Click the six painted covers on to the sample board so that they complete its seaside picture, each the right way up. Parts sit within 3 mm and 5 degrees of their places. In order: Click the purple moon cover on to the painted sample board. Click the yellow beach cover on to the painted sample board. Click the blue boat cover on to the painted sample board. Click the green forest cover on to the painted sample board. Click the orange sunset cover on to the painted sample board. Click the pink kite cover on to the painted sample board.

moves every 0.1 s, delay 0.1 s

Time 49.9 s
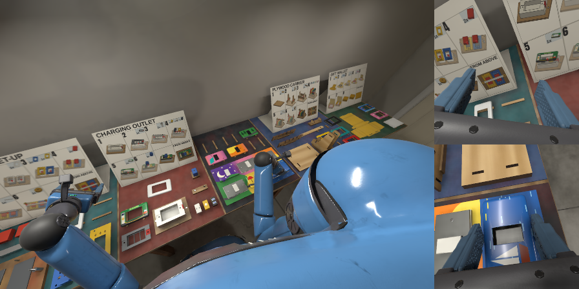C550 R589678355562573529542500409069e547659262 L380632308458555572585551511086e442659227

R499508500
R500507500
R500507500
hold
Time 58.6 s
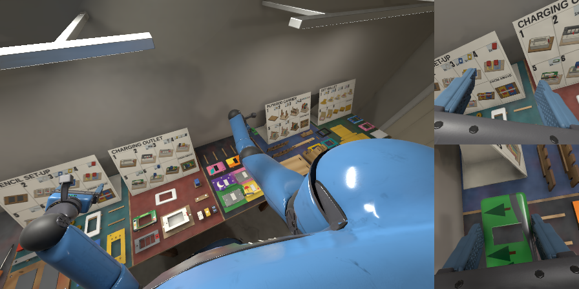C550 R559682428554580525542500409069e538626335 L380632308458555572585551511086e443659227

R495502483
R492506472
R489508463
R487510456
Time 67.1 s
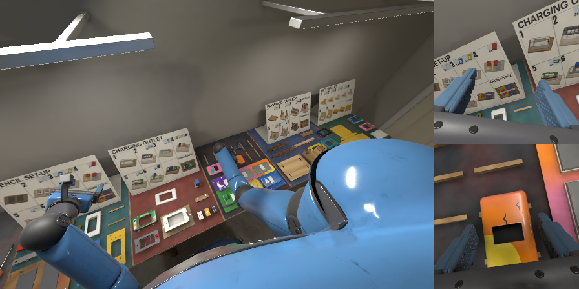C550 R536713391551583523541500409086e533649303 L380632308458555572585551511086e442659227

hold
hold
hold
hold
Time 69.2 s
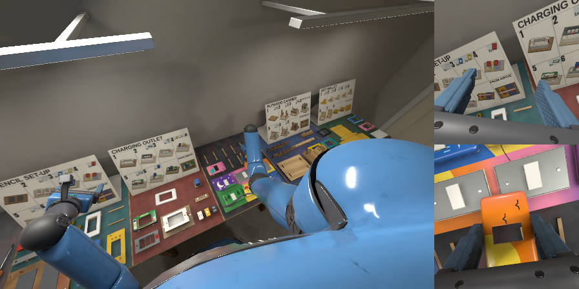C550 R554702381505597478404499472069e548645314 L380632308458555572585551511086e442659227

R514499493495537505500
R514499494494537505500
R514500495492537505500
R514501495491536505500
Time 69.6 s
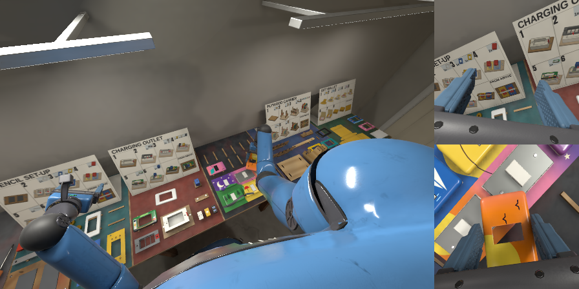C550 R560702379483595473405491530069e555643316 L380632308458555572585551511086e442659227

R515502495490536505500
R515502496489536506500
R516504495489535506500
R517506495489531505500
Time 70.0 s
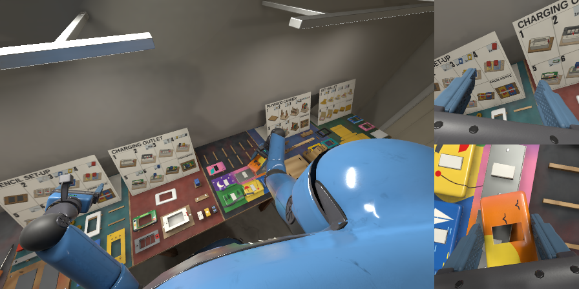C550 R567703377460588474436493576069e564641317 L380632308458555572585551511086e442659227

R518508495492521503500
R518509495496510502500
R511507496
hold
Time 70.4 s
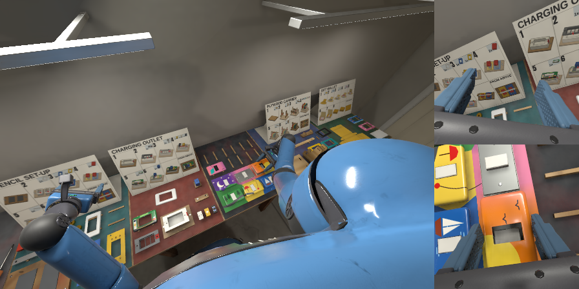C550 R574707374448583477459499591069e571638318 L380632308458555572585551511086e442659227

R500500500500500499500
hold
hold
R501505499
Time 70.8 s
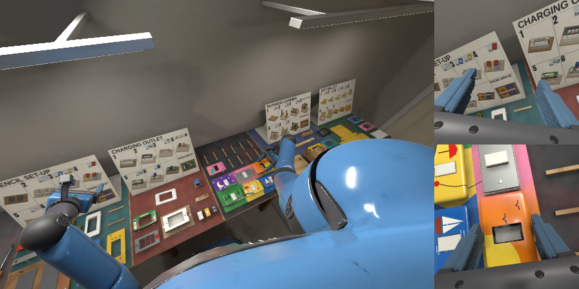C550 R575707374449583477459500591069e572638318 L380632308458555572585551511086e443659227

R501510499
R500510500
R500508500
R500507500
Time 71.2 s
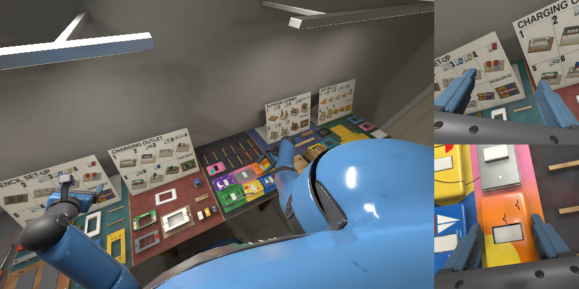C550 R575711374449583477459500591069e572637319 L380632308458555572585551511086e442659227

R500507500
R500506500500501500500
hold
hold
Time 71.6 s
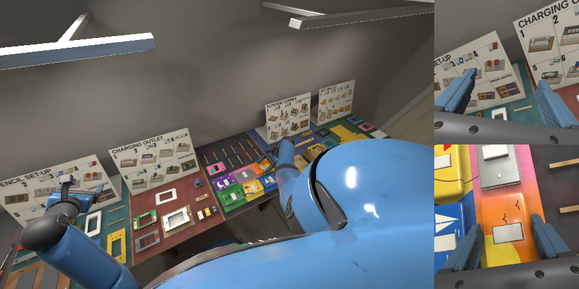C550 R575711375449583477459500591069e574635322 L380632308458555572586551511086e443659228

R500504500
R500502500
R500500500
R500499500
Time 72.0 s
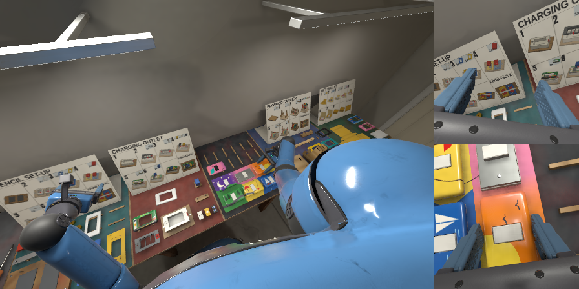C550 R575711375449583477459500591069e573636320 L380632308458555572585551511086e443659227

hold
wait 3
R500500500
R500501500500501500517
hold
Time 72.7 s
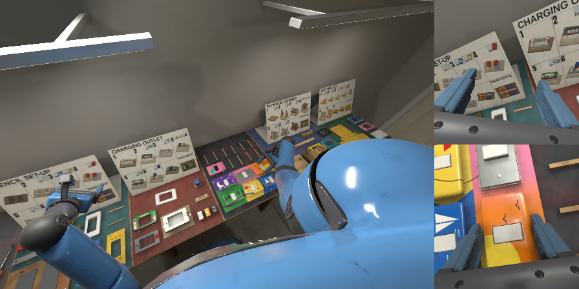C550 R575711374449583477459500591069e573636319 L380632308458555572585551511086e442659227

hold
hold
hold
R500500500500500500500
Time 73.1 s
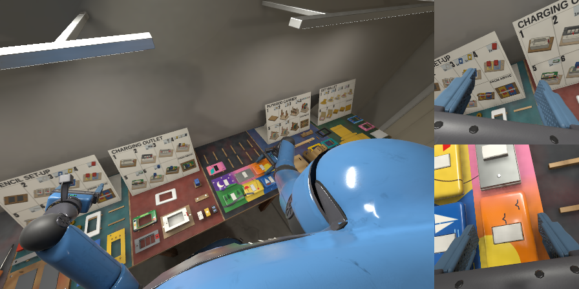C550 R575712374449583477459500591086e573636320 L380632308458555572585551511086e442659227

R499498500
R497490500
R493482499
R479480500
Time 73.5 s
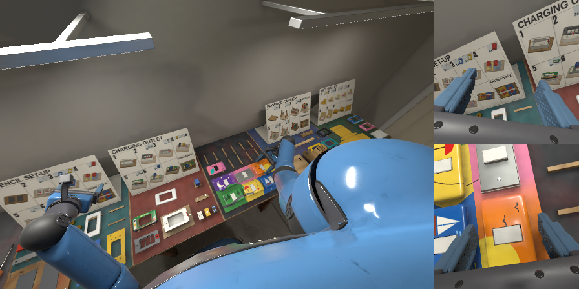C550 R574709374449583477459500591086e572637319 L380632308458555572585551511086e442659227

R462483500499500501500
R450490500499500502500
R445496499499500503500
R444499499499500503500
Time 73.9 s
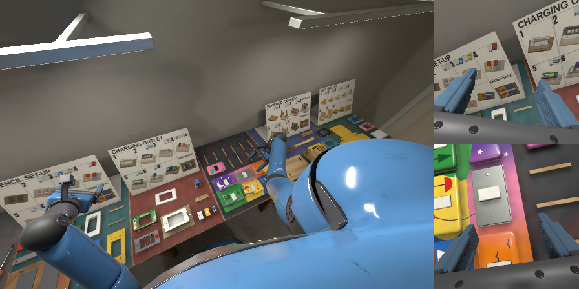C550 R557703374448582477459500591086e564643314 L380632308458555572585551511086e442659227

R445500500499500503500
R445500500499500503500
R444499500498500503500
R444500500499500503500
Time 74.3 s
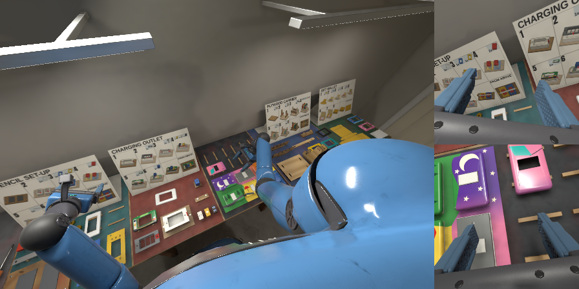C550 R532703374445580475459500591086e554647310 L380632308458555572585551511086e442659227

R445501500499500503500
R447503500499500503500
R451505501
R461506501500500502500
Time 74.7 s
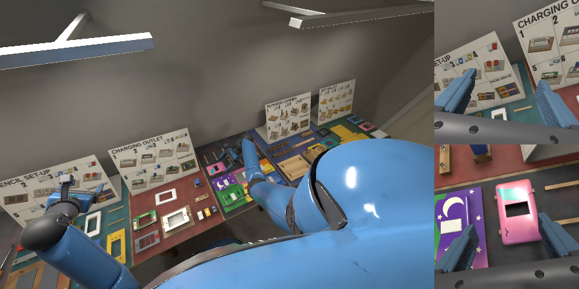C550 R509704374442577473459501591086e546647310 L380632308458555572585551511086e443659227

R473505500
R487502500
hold
R500500500
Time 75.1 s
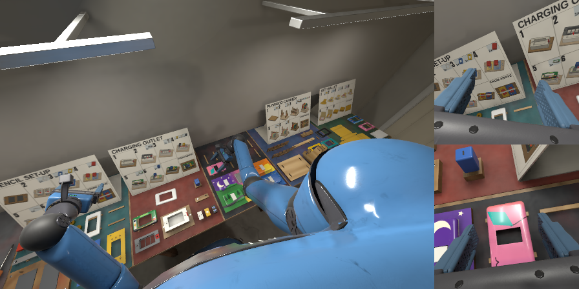C550 R499706374441576473459500591086e542646312 L380632308458555572585551511086e443659227

hold
R500501500
R500509499
R501516499
R501517499
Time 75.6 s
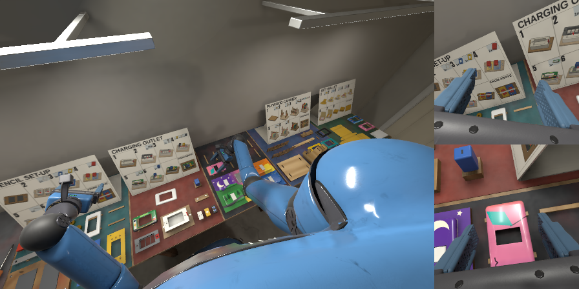C550 R499707374441576473459500591086e542646312 L380632308458555572585551511086e442659227

R500513500
R500507500
hold
hold
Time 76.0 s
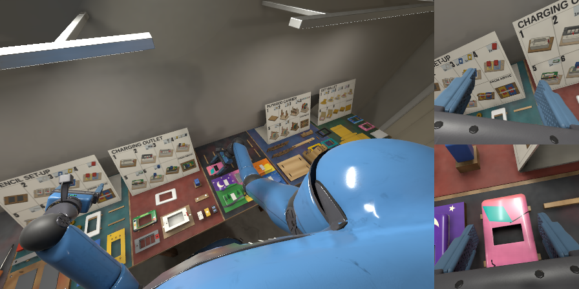C550 R499713374441576473459500591086e542645313 L380632308458555572585551511086e442659227

R500500500500501500470
hold
hold
hold
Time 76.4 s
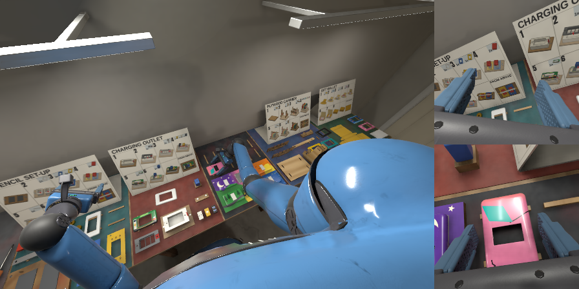C550 R499713374441576474459500591086e542645313 L380632308458555572585551511086e442659227

hold
hold
hold
hold
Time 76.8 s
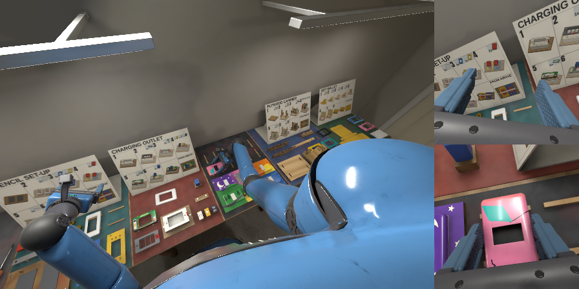C550 R499713374441576474459500591069e542645313 L380632308458555572585551511086e442659227

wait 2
R500491500501499500500
R501482500502497499500
R503478499508489497500
R506479498514480496500
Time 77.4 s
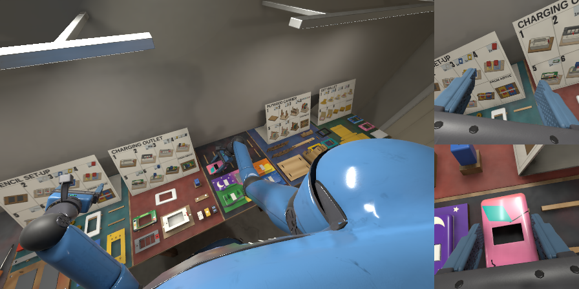C550 R499708374443578474456498590069e542646312 L380632308458555572585551511086e442659227

R509483497517473495500
R512487497518470494500
R515491496517468494500
R517493495516468493500
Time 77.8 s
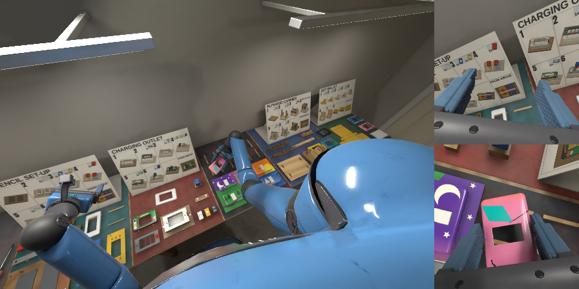C550 R504701373460589476423482561069e540648308 L380632308458555572585551511086e443659227

R517495495514467493500
R518498495513467492500
R519500496512467492500
R519500496510466492500
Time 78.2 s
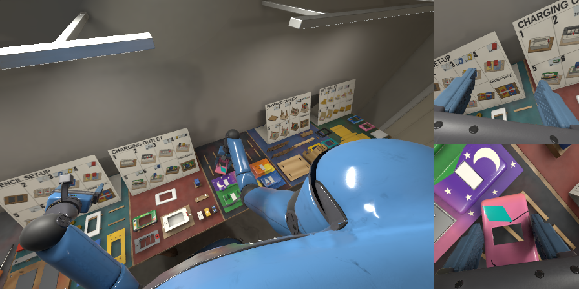C550 R512700371481597482402483512069e539650304 L380632308458555572585551511086e442659227

R519500495508465491500
R519500496508465490500
R519500496506466489500
R519500496504466489500
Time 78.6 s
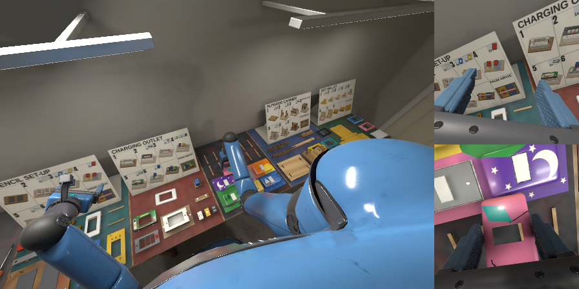C550 R520700369503599490409499459069e538652299 L380632308458555572585551511086e442659227

R519500495503465488500
R519499496502465487500
R519499496500466486500
R519500496498466485500
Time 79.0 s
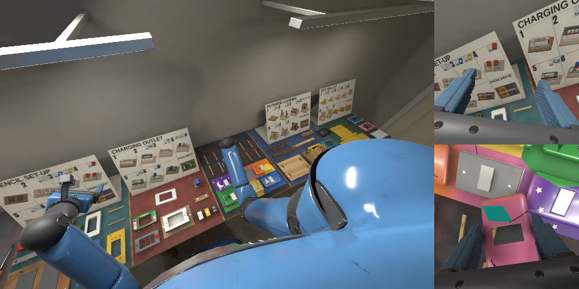C550 R529700367524597501443515419069e539655292 L380632308458555572585551511086e442659227

R519501496497467484500
R519502496496468484500
R519503496495468483500
R518504496494469482500
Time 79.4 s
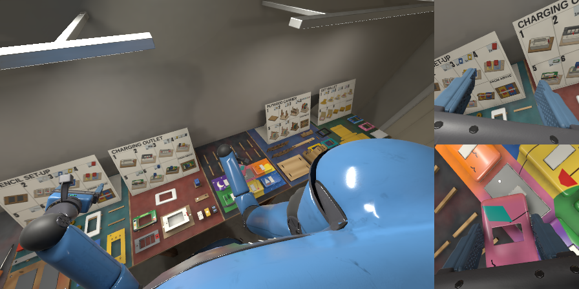C550 R537700366543589513493518402069e540657285 L380632308458555572585551511086e443659227

R519506496492471481500
R520508495492475482500
R518511494495484488500
R515513495497492494500
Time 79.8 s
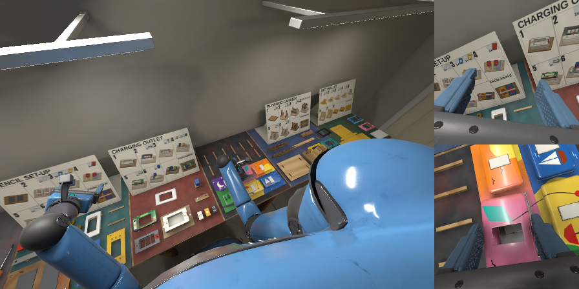C550 R545704364558578524536503407069e542658277 L380632308458555572585551511086e442659227

R509508497
R503503499
hold
hold
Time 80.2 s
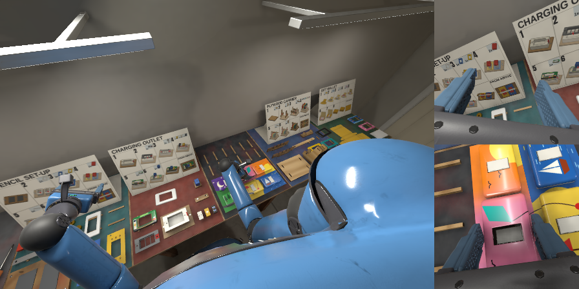C550 R549707363559577526540500408069e544659273 L380632308458555572585551511086e442659227

R501505499
R501510499501499500500
R501510500
R500508500
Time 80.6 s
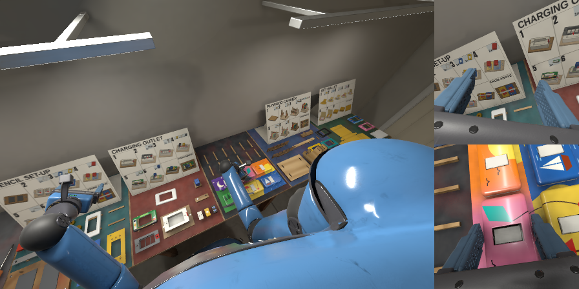C550 R549710362559576526540501409069e544659273 L380632308458555572585551511086e442659227

R500508500
R500507500
R501507500500500500500
hold
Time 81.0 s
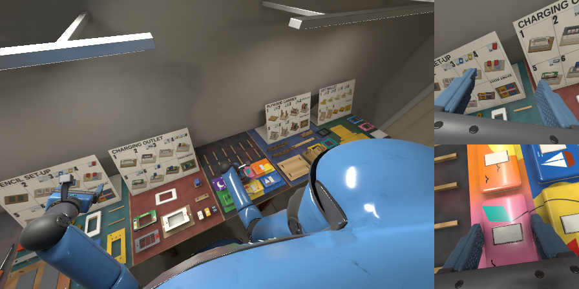C550 R549711363559576527541500409069e544659274 L380632308458555572585551511086e443659228

hold
hold
R501504500
R501502500
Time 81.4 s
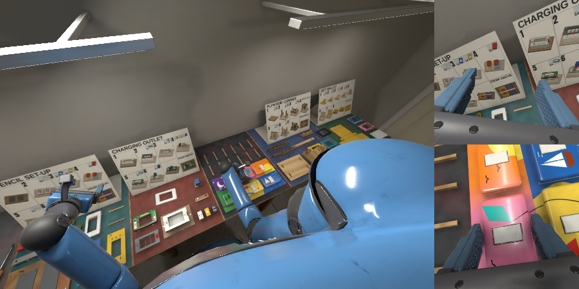C550 R549711363560576527541500409069e544659274 L380632308458555572585551511086e443659227

R501500500
R501499500
R500498500
hold
hold
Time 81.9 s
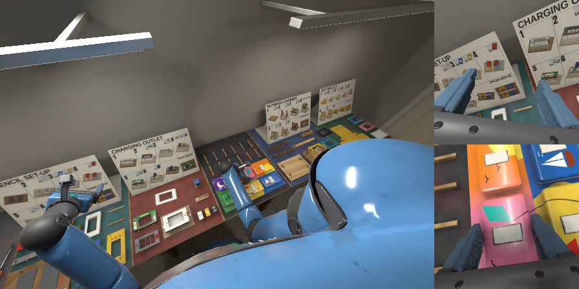C550 R549711363559576526541500409069e544659273 L380632308458555572585551511086e442659227

R500499500
R500501500500500500517
hold
hold
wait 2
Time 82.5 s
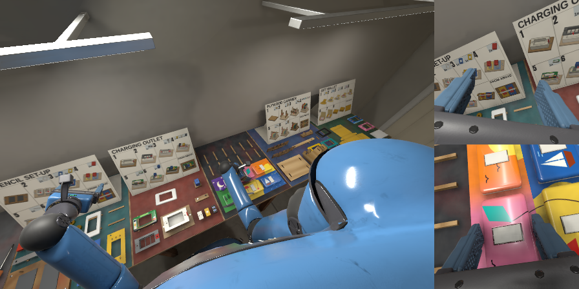C550 R549711363559576526541500409077e544659274 L380632308458555572585551511086e442659227

hold
R500498499
R500491499
R499482499
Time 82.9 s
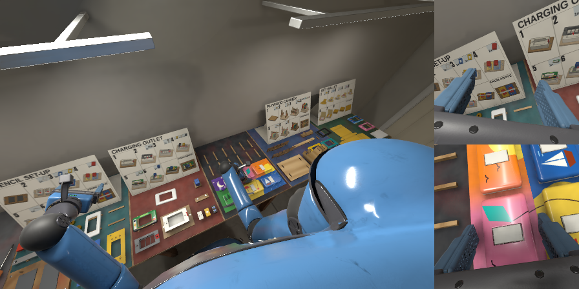C550 R549711363559576526541500409086e544659273 L380632308458555572585551511086e442659227

R495472498501499500500
R490465496502499500500
R483462493503498500500
R476463491503498501500
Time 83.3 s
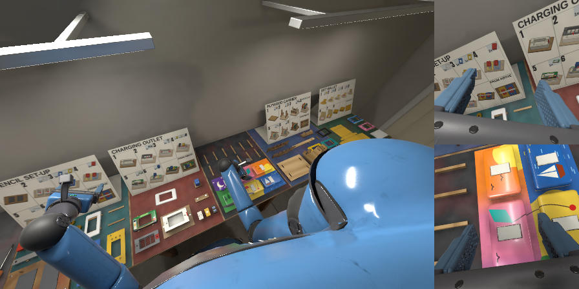C550 R547700362559576528542502409086e544659272 L380632308458555572585551511086e442659227

R473468489502498501500
R475473490502498500500
R481480493
R488487495
